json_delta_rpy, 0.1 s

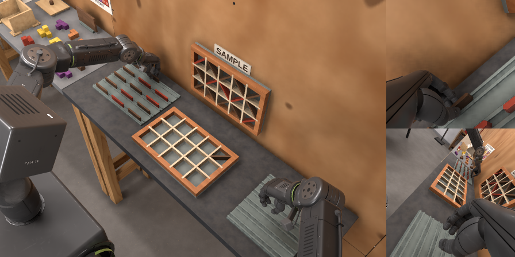R 500 -252 131, 0 0 -100, 17 99 0, 14, tips 13 26 104, 20 53 105, 5 53 105, -9 33 55, -17 33 50. L 672 408 27, 0 0 -100, -100 -3 0, 1, tips 13 -32 104, 20 -46 106, 5 -46 105, -8 -34 53, -18 -33 48. Base. Camera 41 -435 995, 45 45 -78, 71 -70 0

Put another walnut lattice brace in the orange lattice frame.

{"right": {"grip": 0.18}, "left": {"position": {"x": -0.7, "y": -3.0, "z": 8.1}, "rotation": {"roll": 0.0, "pitch": 0.0, "yaw": -0.5}, "grip": 0.00, "index": {"index_x": 0.4, "index_y": 1.5, "index_z": -0.7}}}
